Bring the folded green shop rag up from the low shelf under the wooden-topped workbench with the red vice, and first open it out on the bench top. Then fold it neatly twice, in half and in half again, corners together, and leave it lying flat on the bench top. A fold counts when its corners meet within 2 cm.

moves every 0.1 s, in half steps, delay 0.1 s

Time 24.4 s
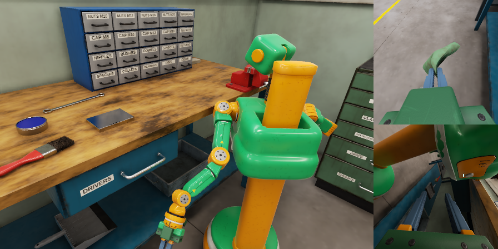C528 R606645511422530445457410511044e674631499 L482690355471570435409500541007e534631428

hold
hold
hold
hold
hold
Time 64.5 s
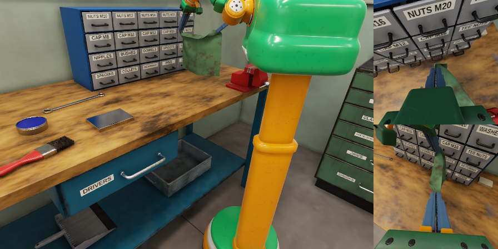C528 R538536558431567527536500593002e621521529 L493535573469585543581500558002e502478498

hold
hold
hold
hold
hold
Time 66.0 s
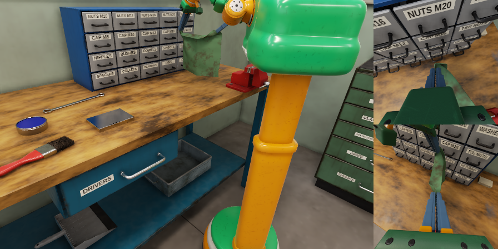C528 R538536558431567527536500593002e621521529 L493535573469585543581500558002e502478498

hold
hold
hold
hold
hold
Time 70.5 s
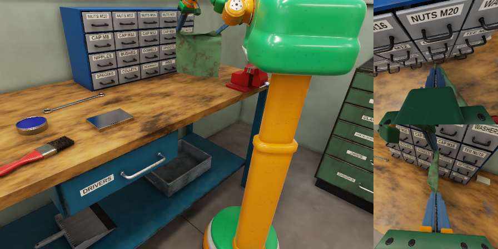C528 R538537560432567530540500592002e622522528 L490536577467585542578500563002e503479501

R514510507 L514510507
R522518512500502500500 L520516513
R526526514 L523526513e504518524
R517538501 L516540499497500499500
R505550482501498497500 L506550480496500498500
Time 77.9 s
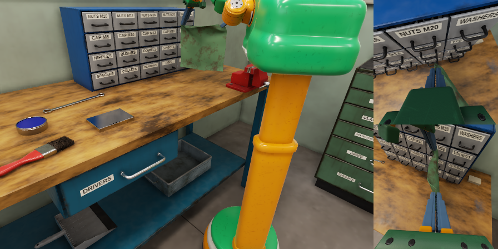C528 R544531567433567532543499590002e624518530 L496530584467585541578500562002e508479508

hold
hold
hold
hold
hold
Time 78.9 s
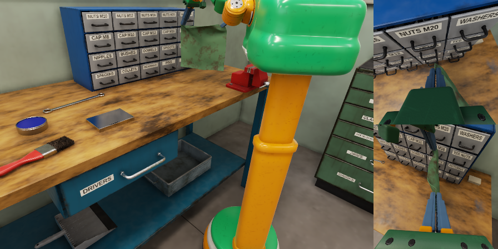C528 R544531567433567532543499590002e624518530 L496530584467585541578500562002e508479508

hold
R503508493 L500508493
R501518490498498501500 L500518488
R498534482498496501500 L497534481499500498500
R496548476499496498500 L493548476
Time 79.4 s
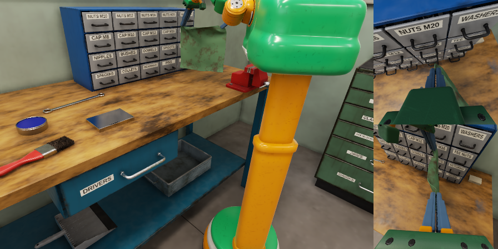C528 R544533566432566532542500591002e624519530 L496532583467585541578500562002e507480507

R494558468499496498500e500542488 L490558466496498498500
R490562459499494498500 L489562457496498498500
R488564453499494498500 L487564451495500496500
R486564449498494497500 L486564447495500496500
R486564447498492497500 L484564443493498497500
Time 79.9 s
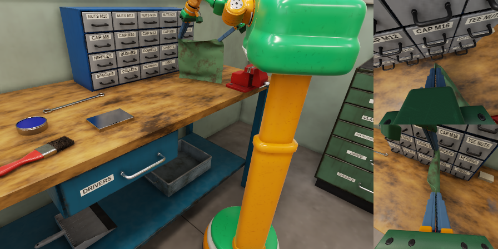C528 R541548557431567528538500593002e626530526 L493547575469586540578500562002e499484502

R485564445498492497500 L486562442493498497500
R484564443498492497500 L485562441495500496500
R483562442498490497500 L484560439495500496500
R483558442499490498500 L484558439493500497500
R484558443499490498500 L483558442493500497500
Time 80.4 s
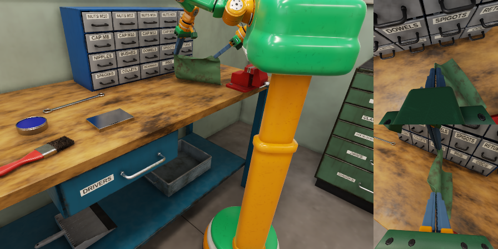C528 R536565543431569522531500595002e625540520 L488564560472589536578499562002e491493492

R485556445499490498500 L483556442493498497500
R485554448499490498500 L484552443493498497500
R485552448499490498500 L488552446495500496500
R485552448499490498500 L488552446495500496500
R486550449501492497500 L480550441494498499500
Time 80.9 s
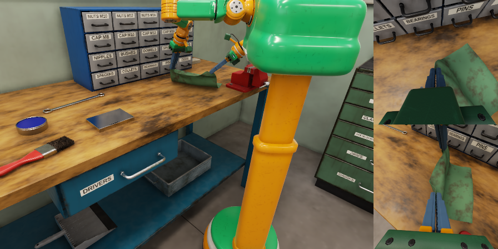C528 R531581528430570516522500597002e623547514 L483580546476592532579499562002e487514478

R488546453501492497500 L483544449496498501500
R491540461499492498500 L488538456496498501500
R491536465499494498500 L490536463494500499500
R492534469499496498500 L492532469496500498500
R493530471499496498500 L493530471
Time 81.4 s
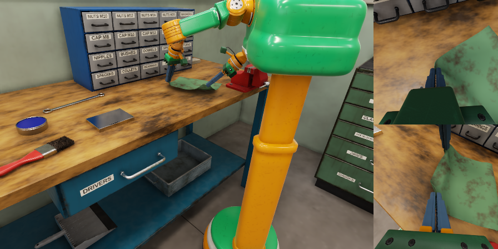C528 R527593517431571511516500599002e620552508 L479592534478593528578500562002e490526467

R496522479499496498500 L495522477
R500514486 L497512485497500499500
R502506492500498500500 L502504492
L502500496
hold
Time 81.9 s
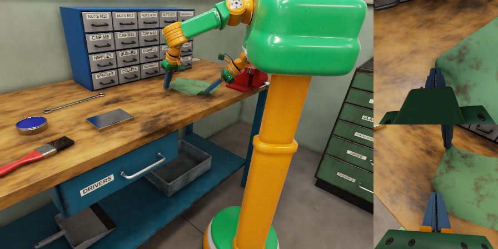C528 R525598512431572509513500599002e618553505 L477597529479594527578500562002e491528464

hold
hold
L502500499
R501498497
hold
hold
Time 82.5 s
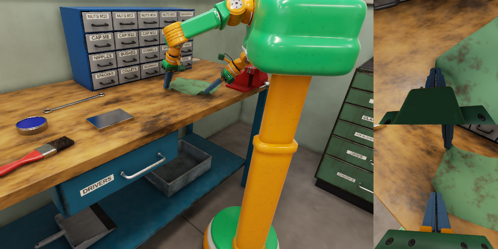C528 R525598512431572509513500599002e618553505 L477598529479594526578500562002e491528464

R502500499
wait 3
R506488506 L504488507501500502500
R511474517501502502500 L509474518504500502500
R516456532501506502500 L518454534505500504500
R521440546501508502500 L522440548505498504500
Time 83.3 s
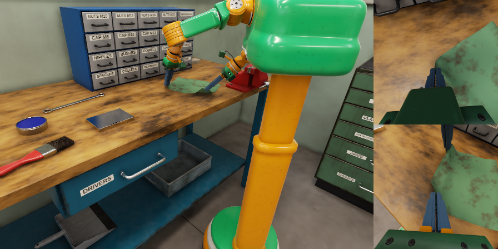C528 R526595515431572510514500599002e619552506 L478594532478593528578500562002e491528465

R522430552501508502500 L525430556507500503500
R523426557501510502500 L527426559509500503500
R523426557501510502500 L527426559508502504500
R525426556501510502500 L522426559508502504500
R524426558502510503500 L520426559508500504500e508374567
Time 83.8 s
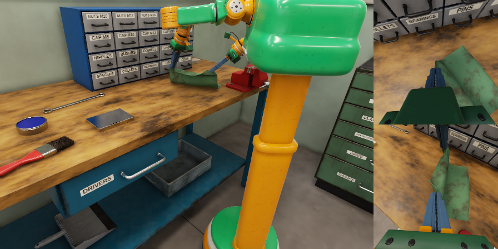C528 R532576530431571516522500597002e622546515 L484575547473591533578501562002e487516477

R525426560502512506500 L522426559508502504500e521408558
R525428560501512504500 L526428562509504503500
R525426560502512503500 L524426566511502505500
R523428561502512503500 L524428566509502506500
R523430561503512505500 L525430563509504506500
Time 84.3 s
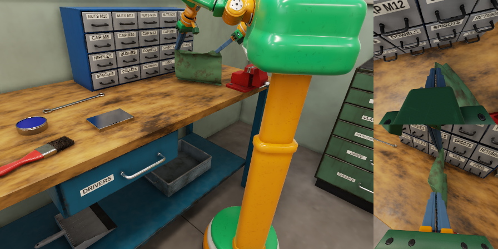C528 R538556547431569524532500595002e625536523 L490555564469587539579501561002e492490493

R524436558503512505500 L523434561511504505500
R524442558502512503500 L522440562511504505500
R524450558502514503500 L522450559512506507500
R524454558503514505500 L522454559512506507500
R525460556503514505500 L520458556510506508500
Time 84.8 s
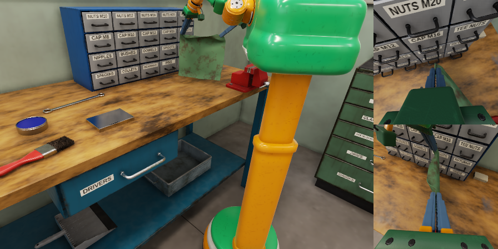C528 R544540564432566532542500591002e626526528 L496540581467582547582500558002e502482503

R522464552502514503500 L520464552510506508500
R519474543501512502500 L517474544511504505500
R515482533503508501500 L513482534508504504500
R511490524503506501500 L508490523505504504500
R509494513 L506494513505502504500
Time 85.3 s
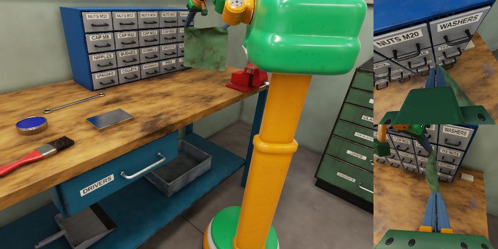C528 R548533577434564539551500586002e626520530 L501532594466578553584500554002e510481511

R505498504 L502496503
hold
L502498496
hold
hold
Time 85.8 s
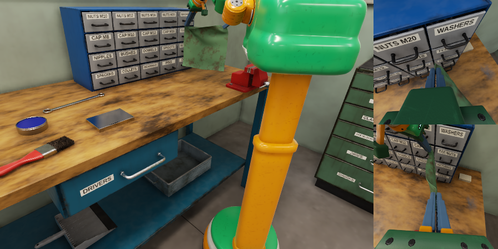C528 R549533578434564540551500586002e626519530 L501532595465576554584500554002e511481512

hold
hold
hold
hold
hold
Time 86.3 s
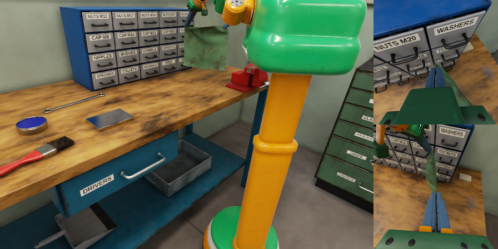C528 R549533578434564540551500586002e626519530 L501532595465576554584500554002e511481513

hold
hold
hold
hold
hold
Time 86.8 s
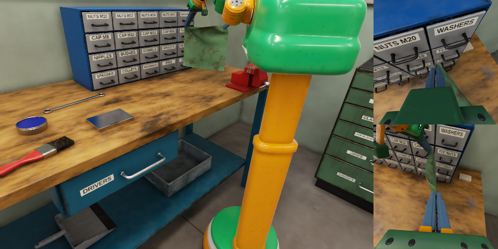C528 R549533578434564540551500586002e626519530 L501532595465576554584500554002e511481513

hold
hold
hold
R502504492 L501504490
R499510484500498500500 L498510482499498498500
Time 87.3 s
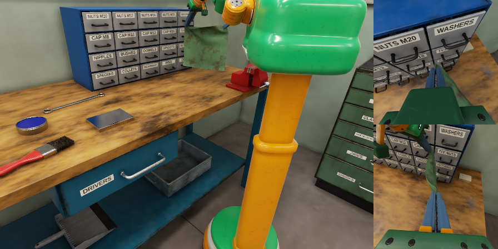C528 R549533578434564540551500586002e626519530 L501532595465576554584500554002e511481513

R496518472499496498500 L493518471496496498500e484512494
R493524464498494497500 L489526462493496497500e479512490
R490528456498492497500 L488530456492496496500
R487530451499490498500 L486528449492494496500
R484528443499490498500 L483528442493494497500
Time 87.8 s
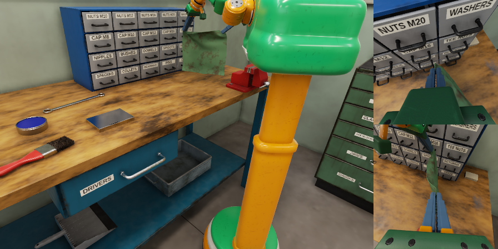C528 R546539570433565536547500588002e626523529 L498538587466580550583500556002e506482508

R484526439496492498500e491526489 L483526437493496497500
R483528437498492497500 L482528436492496496500
R482530440498490497500 L481530438492494496500
R484534446498490497500 L483534444492494496500
R486536454498492497500 L487538451492496496500
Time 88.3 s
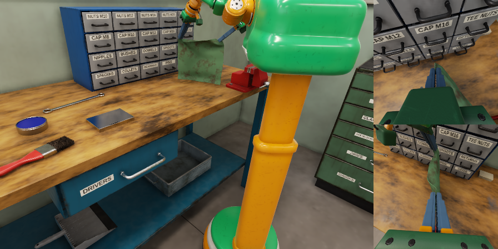C528 R541547554432567530540500592002e625530526 L493546571467583545580499560002e497485498

R491530465499492498500 L492532462493496497500
R496520476 L495520474494498499500
R501510487 L498510487
L501502494499500498500
hold
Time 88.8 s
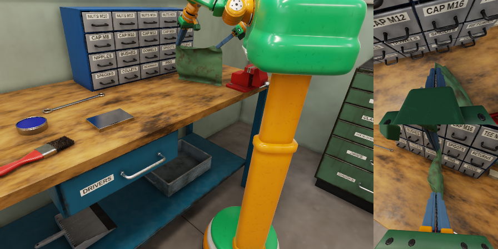C528 R539553548432568526536500593002e625534524 L491552565468586541579500561002e493489493

hold
hold
R503498498500498500500
hold
hold
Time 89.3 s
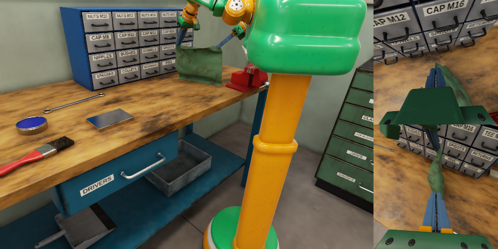C528 R539553548431568526535500594002e625534524 L490552565469586541579500561002e493489493

hold
hold
hold
hold
hold
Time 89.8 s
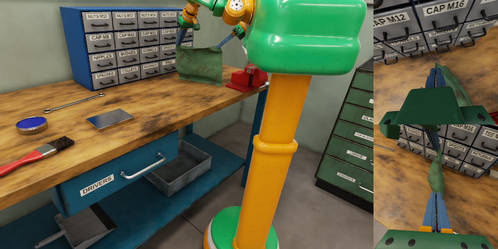C528 R539553548431568526535500594002e625534524 L490552565469586541579500561002e493489493

hold
R505490504500502500500 L505488504501500502500
R509476513 L507476514502500503500
R513460527501504502500 L511462528503500505500
R517450541499508503500 L516450542505502504500
R522454552501510504500 L521452553508504504500
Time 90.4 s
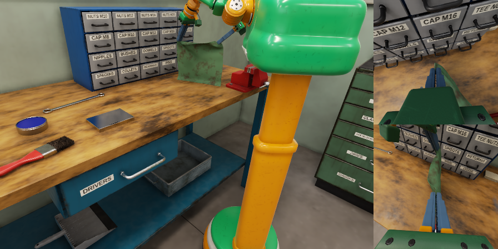C528 R540547553432568527537500593002e625531525 L492546570467585542579501561002e495486496

R524462558503510505500 L522462559509504506500
R526474562503512505500 L523474564510506508500
R526484562502514503500 L525484563512508507500
R524492558504512502500 L521490558512506507500
R520498549504510502500 L517494548511504505500
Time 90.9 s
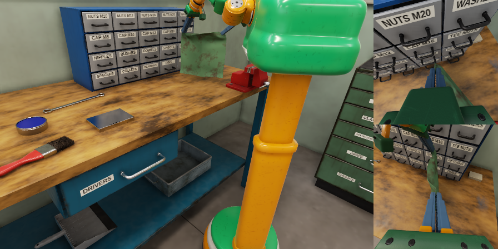C528 R546539570433565534546501589002e626525528 L498539587466580549582501557002e505482507

R518500538503510501500 L515498538508504504500
R514502529 L513502527505504504500
R512502518500504500500 L509502518504502502500
R508502509 L505500511
R505502504
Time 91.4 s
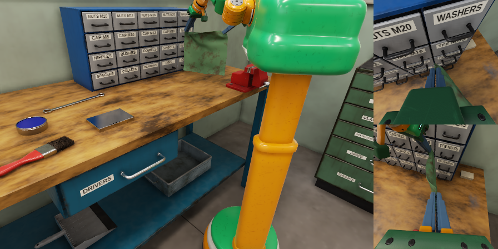C528 R549540579434565539551501586002e626523529 L501539596465577553584500555002e511484514

L503498498
hold
L502500496501500502500
hold
hold
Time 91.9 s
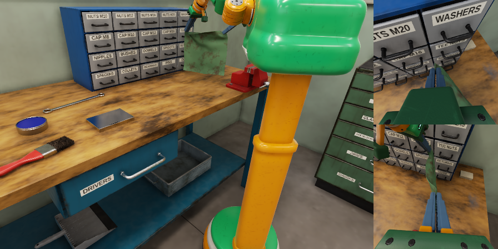C528 R549540579434565539551500586002e626523529 L501539596464576554584500555002e511484514

hold
hold
R504498495
L501498494
hold
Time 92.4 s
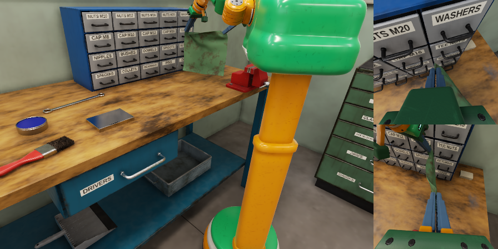C528 R549540579434565539551500586002e626523529 L501539596464576554584500555002e511484514

hold
hold
hold
hold
hold
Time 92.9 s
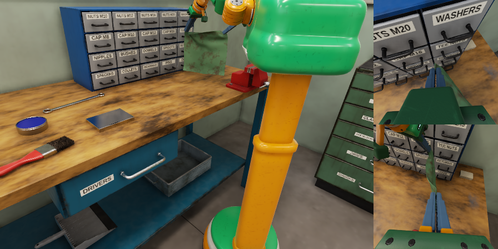C528 R549540579434565539551500586002e626523529 L501539596464576554584500555002e511484514

hold
L502498496
hold
R503504493 L501502494
R501508490 L501508490499500498500
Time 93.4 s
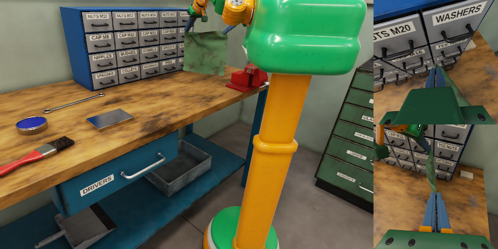C528 R549540579434565539551500586002e626523529 L501539596464576554584500555002e511484514

R499516484 L499514484
R497522478 L497520478499498498500
R494522468502496499500 L494522468496498498500
R489520462502494499500 L490522459495498496500
R486518454499494498500 L487518451494496494500
